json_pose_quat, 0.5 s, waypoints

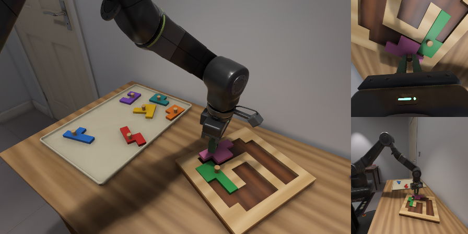R 605 -280 64, 4 6 -100, -100 2 -4, 14. Base. Camera 151 -397 513, 71 37 -60, 45 -89 -2
{"arm": {"position": [0.605, -0.280, 0.064], "rotation": [0.037, -0.699, 0.714, 0.008], "gripper": 0.014}, "base": [0.000, 0.000, 0.000]}

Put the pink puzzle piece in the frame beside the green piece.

{"arm": {"position": [0.605, -0.279, 0.054], "gripper": 0.000}, "base": [0.000, -0.001, 0.000]}
